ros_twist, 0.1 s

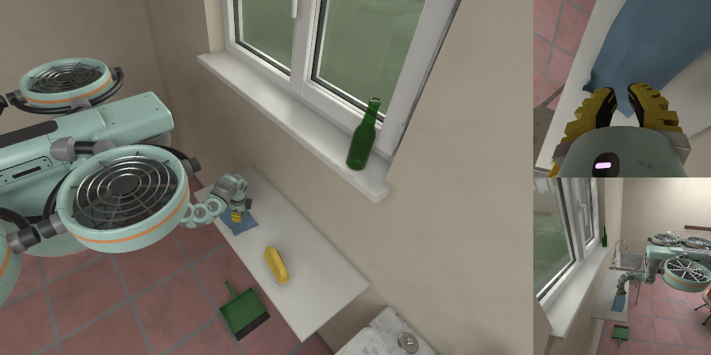R 495 -53 921, -2 1 -100, 74 67 -1, 18. Camera 113 -753 1961, 42 56 -71, 81 -59 2

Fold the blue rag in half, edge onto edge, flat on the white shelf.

twist: {linear: {x: -0.012, y: -0.020, z: -0.094}, angular: {x: 0.00, y: 0.00, z: -0.40}}
gripper: {position: 0.009}
